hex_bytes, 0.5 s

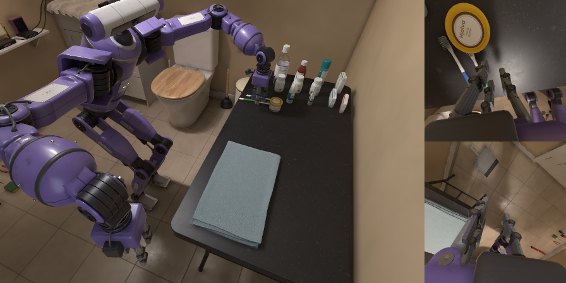R -199 633 227, 0 100 0, -100 0 4, 40. L 248 780 1060, 0 100 0, -38 0 -93, 20. Camera 833, 0 72 69, 100 0 0

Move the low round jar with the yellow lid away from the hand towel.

800801800800800800B0BB2E7255E77FB80B7FE700
